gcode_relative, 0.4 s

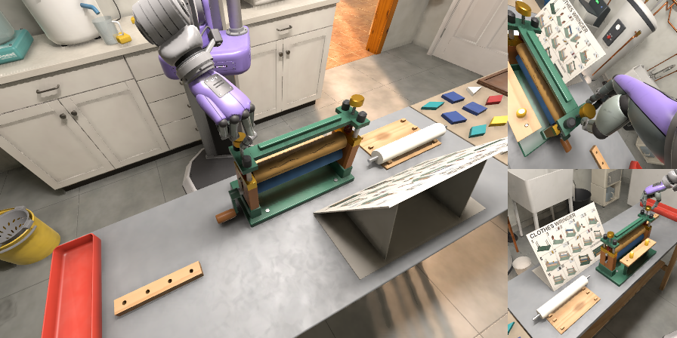R 643 197 279, 1 0 -100, 64 77 0, 25, tips 15 26 122, 23 66 123, 6 65 122, -8 29 64, -17 31 56. Base. Camera 991 240 586, -65 -4 -76, 2 100 -7

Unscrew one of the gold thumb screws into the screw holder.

G91 G1 X0.0 Y1.5 Z0.4 A0.0 B0.1 C16.7 S9.4
M100 (thumb) 0.5 1.7 -1.0
